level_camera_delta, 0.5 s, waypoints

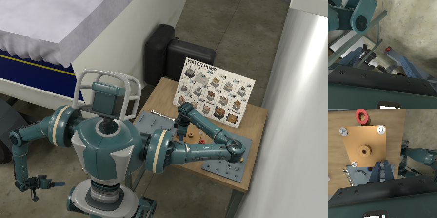R 171 1357 1095, 0 100 0, -19 0 -98, 12. L -522 1726 1025, 61 64 46, -79 46 41, 110. Base. Camera 2283, 4 72 69, 100 -6 0

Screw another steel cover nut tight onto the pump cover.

R503493499500498500511 L500500500
